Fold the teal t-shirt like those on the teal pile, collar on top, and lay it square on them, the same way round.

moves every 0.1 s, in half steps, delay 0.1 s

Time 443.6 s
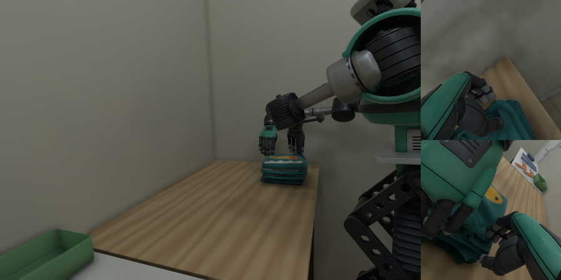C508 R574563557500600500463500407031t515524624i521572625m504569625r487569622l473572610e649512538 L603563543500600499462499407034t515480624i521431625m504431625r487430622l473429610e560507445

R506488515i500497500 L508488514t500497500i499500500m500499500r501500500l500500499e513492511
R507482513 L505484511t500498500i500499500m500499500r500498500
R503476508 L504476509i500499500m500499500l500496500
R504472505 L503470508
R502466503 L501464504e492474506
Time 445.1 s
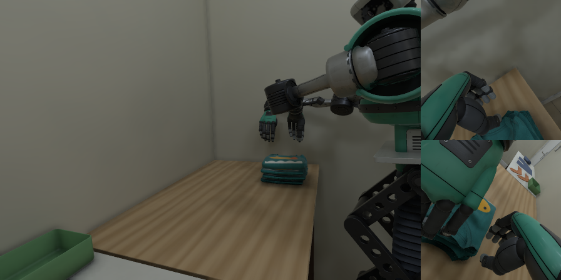C508 R575545559500600500463500407029t515525624i521569625m504569625r487569622l473572610e651506541 L604545546500600500463500407029t515475624i521431625m504431625r487430622l473428609e558497448

Li500499500
Lt515495500i500490501m500495502r500499500
Lt539477493i502464497m500477504r500488502l499496500
Lt550457478i504439482m500443496r498468501l495485498
Lt537442462i505441474m500430482r496440486l491467491
Lt504440455i504462476m501443475r496440475l490460482
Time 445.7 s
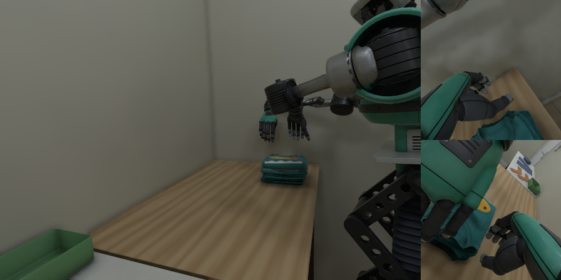C508 R575545559500600500463500407029t515525624i521569625m504569625r487569622l473572610e650506541 L604545546500600500463500407046t567437606i525374612m504378624r485398623l468413608e558497448

Lt490460469m501473482r497459476l493468482
Lt488479483i501493493m501490491
Lt493494496m500495494r500494494l499492493
L499500498502498499500t496498500i500498498l499496495
L496502491503496500500t498499500
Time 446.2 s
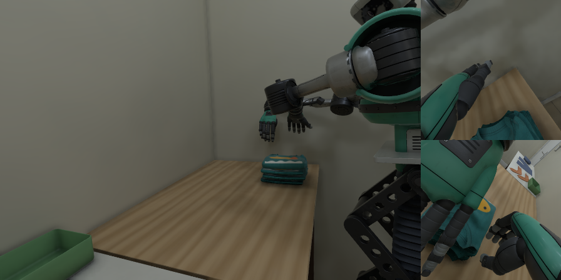C508 R575545559500600500463500407029t515525624i521569625m504569625r487569622l473572610e650506541 L604545546500600500463500407029t556397574i527356597m505348603r483356598l461379587e558497447

L495504484503494500500m500499499l499499498
L495504479504492499500t501500500
L494504477506492498500t502501500
L492506476506490498500t501501500
L492508476504490499500
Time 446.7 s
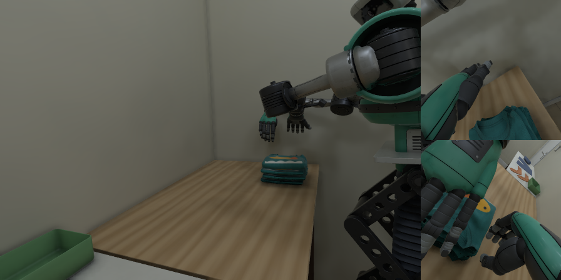C508 R575545559500600500463500407029t515525624i521569625m504569625r487569622l473572610e650506541 L602546541501600505470505405030t557397574i527357597m504347602r483355597l460380589e552499442

L491508474504490499500t498499500
L490508473507488500500
L490508470507488500500
L490508470506488498500
L489510471507486500500t501500500e480510470
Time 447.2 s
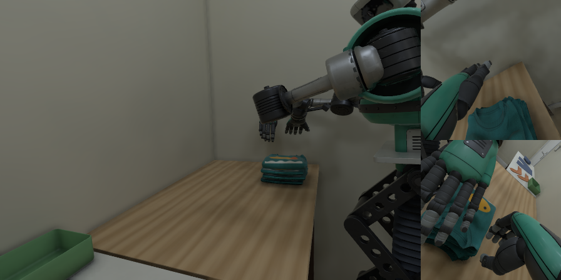C508 R575545559500600500463500407029t515525624i521569625m504569625r487569622l473572610e650506541 L599549533501599511481511402029t556396574i527357597m504347602r483355597l460380589e546502434

L489510471509486499500
L489508471509486499500
L488508469507486500500t497499500
L486510471509484499500t496499500
L486512473509484499500t497499500
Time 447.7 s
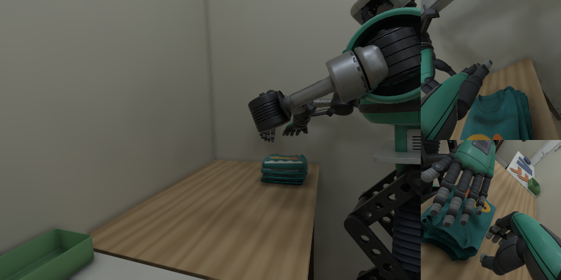C508 R575545559500600500463500407029t515525624i521569625m504569625r487569622l473572610e650506541 L596551526500598520495520402029t555396574i527357597m504347602r483355597l460380589e542508425

L484510475509484499500t501501500
L484510477509484499500t502501500
L483510480508480501500
L483510483508478501500
L484508485508474504500
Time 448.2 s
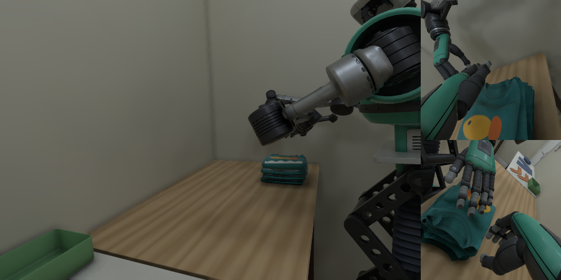C508 R575545559500600500463500407029t515525624i521569625m504569625r487569622l473572610e650506541 L591554520496596528512528405030t555396574i527357597m504347602r483355597l460380588e542515417

L482510489508470504500e512522496
L484510492508468504500e515520504
L483510493507468507500
L484508495507468507500
L483510497507468507500
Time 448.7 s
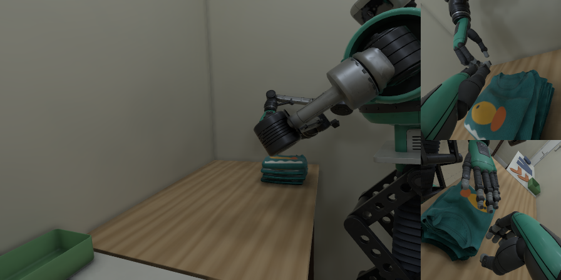C508 R575545559500600500463500407029t515525624i521569625m504569625r487569622l473572610e650506541 L586556518483593532538537415030t555396574i527357597m505347602r483355597l460380588e546521417

L484510499506468505500l500498497
L486512501506470505500
L487512502506470505500
L485514503507470507500
L488514504507472507500e526512523
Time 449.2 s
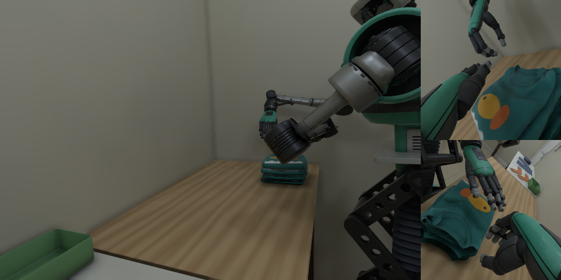C508 R575545559500600500463500407029t515525624i521569625m504569625r487569622l473572610e650506541 L581559518469590532559544432030t555396574i527357597m505347602r483355597l461380589e554527421

L490514503506472505500e528510524
L491514504506472505500e531512522
L492516503506474505500e534512520
L494518502505476504500e532510516
L494518502505480504500e529510516
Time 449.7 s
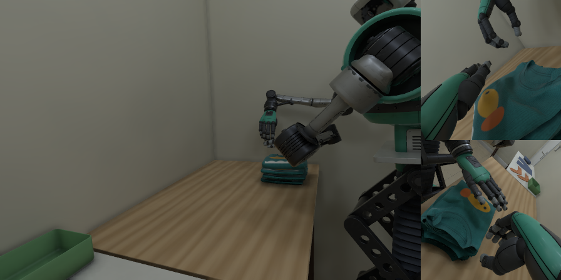C508 R575545559500600500463500407029t515525624i521569625m504569625r487569622l473572610e650506541 L578564519458586528571550451030t555396574i527357597m505347602r483355597l461380589e562530426

L496518501504486502500e521508512
L497518500502490503500
L497518500501492502500
L500518500501494502500
L500516500501496502500
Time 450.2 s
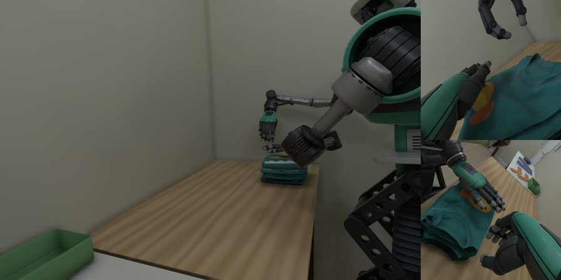C508 R575545559500600500463500407029t515525624i521569625m504569625r487569622l473572610e650506541 L577569519454585526575553460030t555396574i527357597m505347602r483355597l461380588e567532428

L499516498501496502500
L499514498501496502500
L500512500501496502500e513510498
L500508500e512508496
hold
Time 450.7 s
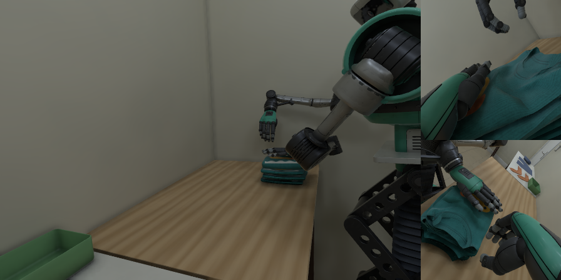C508 R575545559500600500463500407029t515525624i521569625m504569625r487569622l473572610e650506541 L577573519452584524575554463030t555396574i527357597m505347602r483355597l461379588e570534428

hold
hold
hold
L500504500498500501500
L500508500e509510496
L500510500e513514491
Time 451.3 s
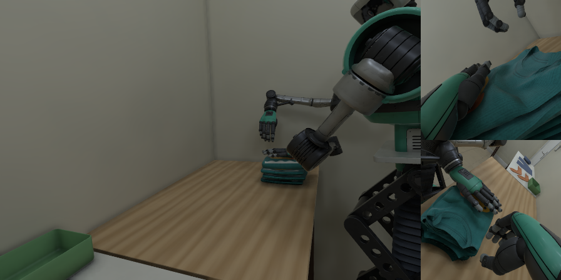C508 R575545559500600500463500407029t515525624i521569625m504569625r487569622l473572610e650506541 L577573519451584524575554463030t555396574i527357597m505347602r483355597l461379588e571535428

L500510500e511512492
L500508500e508506494
L502510499
L500508500
L500508500
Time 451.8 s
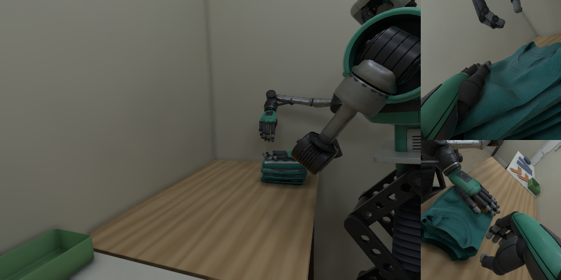C508 R575545559500600500463500407029t515525624i521569625m504569625r487569622l473572610e650506541 L577576519451584524575554463030t555396574i527357597m505347602r483355597l461379588e573537427

L502508499l500501500
L502510499
L500510500l500498497
L500510500l499496495
L502510499
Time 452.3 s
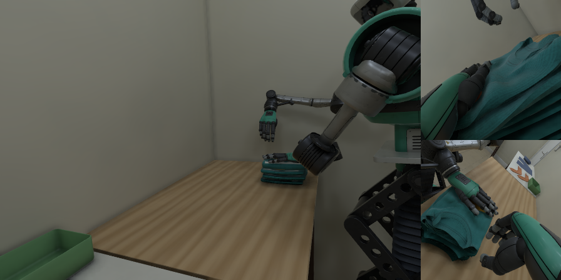C508 R575545559500600500463500407029t515525624i521569625m504569625r487569622l473572610e650506541 L577578519451584524575554463030t555396574i527357597m505347602r483355597l461381590e574537426

L502510499
L500510500
L500510500
L500512500
L500512500
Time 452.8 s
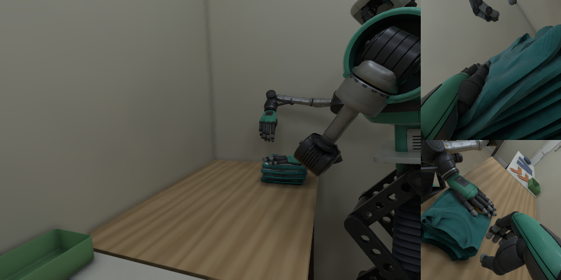C508 R575545559500600500463500407029t515525624i521569625m504569625r487569622l473572610e650506541 L577581519451584524575554463030t555396574i527357597m505347602r483355597l461380588e575538426

L500512500
L500500500l500497496
L500498500
hold
Ll499498497
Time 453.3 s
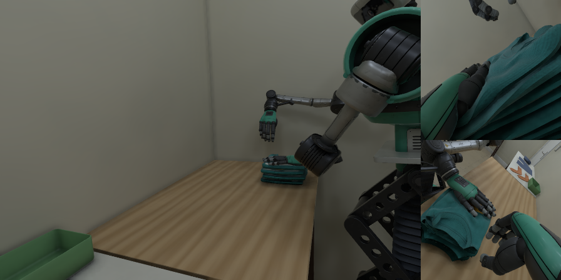C508 R575545559500600500463500407029t515525624i521569625m504569625r487569622l473572610e650506541 L577581519452584524576554463029t555396574i527356597m505347602r483355597l461379588e575538426

Lt501501501l500501501
Ll499498497
R500500500r500499500l500498500
R499502496t500505499i500498500m500499500
R500506490t500502500m500498500r500497500 Lt499500500
R501508487t500504500m500499500l500498500 Lt499499500
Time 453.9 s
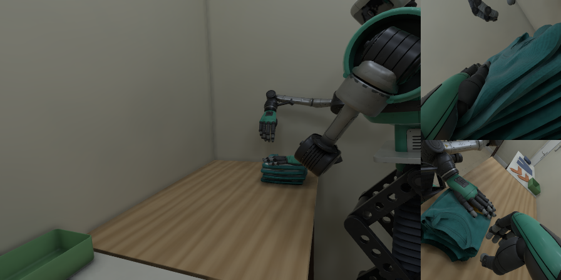C508 R575546557500600500463500407025t515528624i521568625m504568625r487568622l473570610e651507541 L577581519452584524575554463030t555396575i527356597m505347602r483355597l460379588e575538426

R499510486t501509498i500495499m501497499r500496500l500496500 Lt498499500
R498512484t500503500i500496500m500495500
R500514483500502500500t500502500i500496500r500495500l500495500 Lt498499499
R500514483i500497501l500496500
R500516483t500501500i500496500m500496500r500494500l500494500 Ll500501501
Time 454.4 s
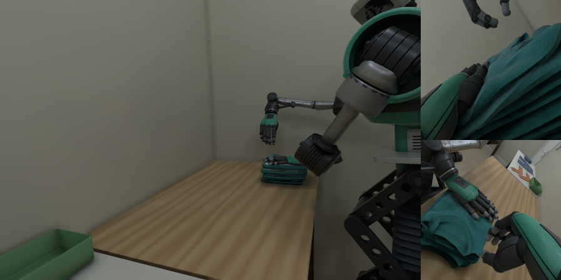C508 R575549553500600500462500408016t515532624i521563625m504563625r487562622l473564610e653509540 L577581519452584524575554463028t552395574i527356597m505347602r483355597l460379588e575538426

R500518483t500502500i500496500m500495500 Ll500498497
R499518486t500503501i500495500r500496500l500496500 Lt500501500
R501520487i500496500m500495500
R500520490t499503500i500495500m500495500r500495500l500495500 Lt500501501
R500520493t499505500i500495500m500495500r500494500l500494500 Lt500500501
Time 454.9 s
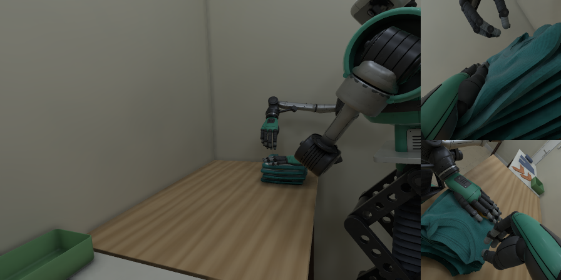C508 R575555549500600500462500408006t515535625i521556625m504556625r487556622l472558610e655512539 L577581519452584524575554463029t551395574i527356597m505347602r483355597l461379588e575538426

R500522493t500506500i500495500m500495500
R501520494t500505500i500496500m500496500
R500516497t500505500
R500514497t501507498i499495499
R500512497t502515494i499491496m501496498
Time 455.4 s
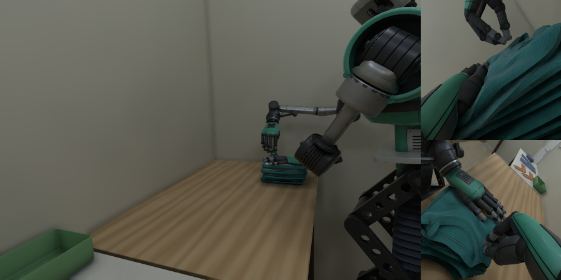C508 R575560548500600500462500408000t515541625i521552626m504551625r487551622l472553610e655514538 L577581519452584524575554463028t551395574i527356597m505347602r483355597l461379588e575538426

Rt502520491i499488495m501494497
R500502500t503523490i499486494m501494497
Rt503523489m500494497
Ri497486494
Rt503520490i496487494
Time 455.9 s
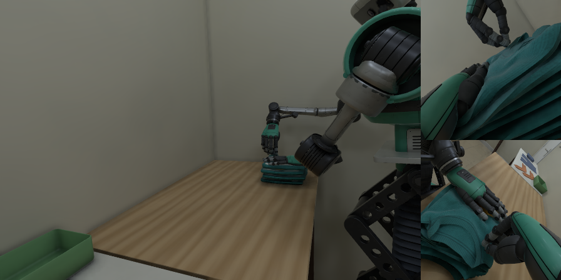C508 R575561548500600500462500408000t514546623i523551626m504549625r487551622l472553610e655515538 L577581519452584524575554463028t551395574i527356597m505347602r483355597l461379588e575538426

Rt503518491
hold
R499498498t504520490i499485493
hold
Ll500501501
Ri498486494 Ll499498497
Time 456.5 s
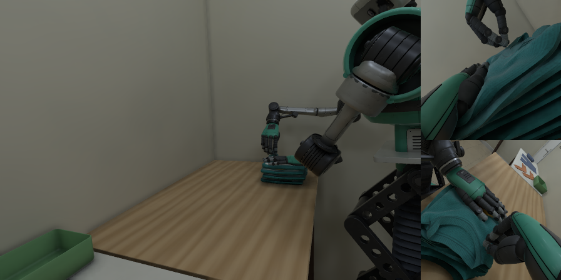C508 R575560548500600500462500408000t514547622i522550625m503550625r487551622l472553610e655515538 L577581519452584524575554463028t551395574i527356597m505347602r483355597l461380589e575538426

hold
hold
R500502500500502500500i496488495
Ri495489495
R500502500
R498502501t504517492
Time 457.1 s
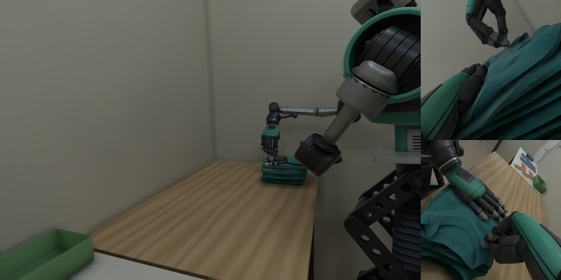C508 R575561548500600500461500408000t513549621i521548625m503550625r487551622l472553610e656515538 L577581519452584524575554463028t551395574i527356597m505347602r483355597l460379588e575538426

R500504500
R500502500
R500502500t506515493i501490495
R500502500t507517491i501487494r500496500l500496500
R500502500
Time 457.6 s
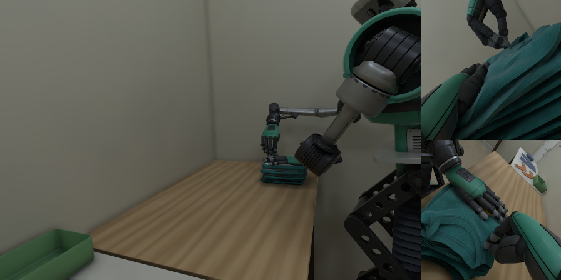C508 R575561548500600500461500408000t512550621i520548625m503551625r487551622l472553610e655515538 L577581519452584524575554463028t551395574i527356597m505347602r483355597l460379588e575538426

R500502500t506517492 Lt500500499
R500502500i502488495
R500504500 Ll500501501
R501504502 Lt499500500l500498497
R501502504 Lt501500501
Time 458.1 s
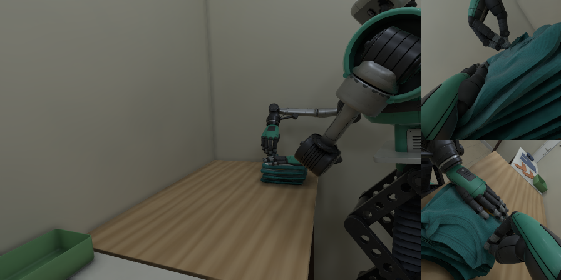C508 R575562548500600500461500408000t510549621i518547624m503552626r487547622l472549610e655515537 L577581519452584524575554463028t551395573i527356597m505347602r483355597l461380589e575538426

R502502506
R502502506 Lt500500501
R504502505 Lt499500500
R502502506 Lt500501500
R502502506
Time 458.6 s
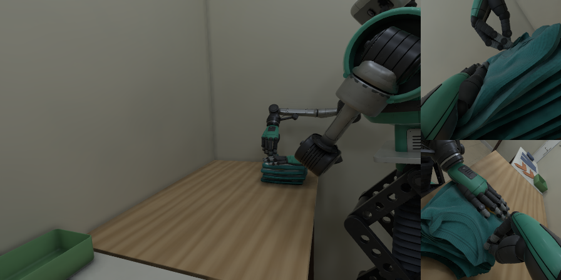C508 R575563549500600500461500408000t510549621i518547624m503552626r487547622l472549610e655515537 L577581519452584524575554463028t551395574i527356597m505347602r483355597l461379588e575538426

R501502504
R504502505 Lt499500500
R504504505 Lt498499500
R502504506
R502502506
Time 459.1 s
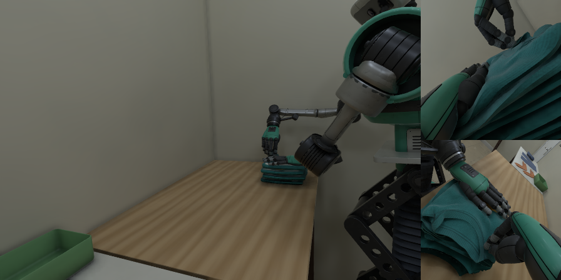C508 R576564550500600500461500408000t510549621i518548624m503552626r487547622l472549610e655515538 L577581519452584524575554463028t550395574i527356597m505347602r483355597l461379588e575538426

Lt501500500
R501500502
hold
Lt501501500
hold
Lt501501501
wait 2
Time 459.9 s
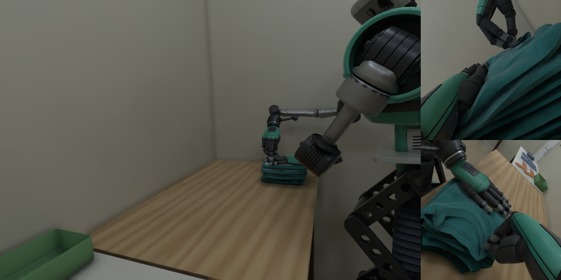C508 R576564551500600500461500408000t510549621i518548624m503552626r487547622l472549610e655515538 L577581519452584524575554463029t551395575i527356597m505347602r483355597l461379588e575538426

Lt499500500
Lt499500500l500501501
Ll499498497
Lt500499500
hold
Lt501500499
Lt501501499
Ll500498497
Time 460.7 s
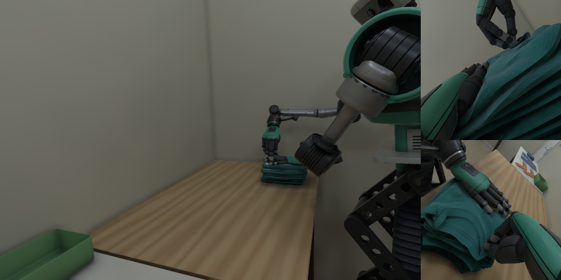C508 R576564551500600500461500408000t510549621i518548624m503552626r487547622l472549610e655515538 L577581519452584524575554463028t550394574i527356597m505347602r483355597l460379588e575538426

Lt503501500
Lt500499500
Lt498499500
Lt499500500
Lt501501501
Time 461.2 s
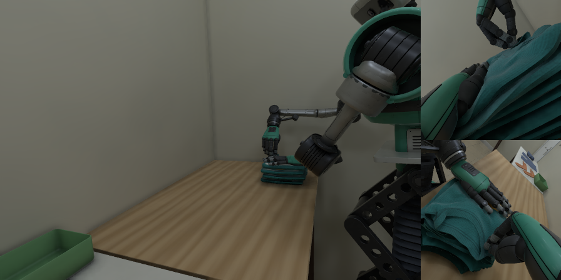C508 R576564551500600500461500408000t510549621i518548624m503552626r487547622l472549610e655515538 L577581519452584524575554463028t550394574i527356597m505347602r483355597l461379588e575538426

Lt502501501
Lt501501501
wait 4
Lt500499500
hold
Lt501500499
Lt499500499
hold
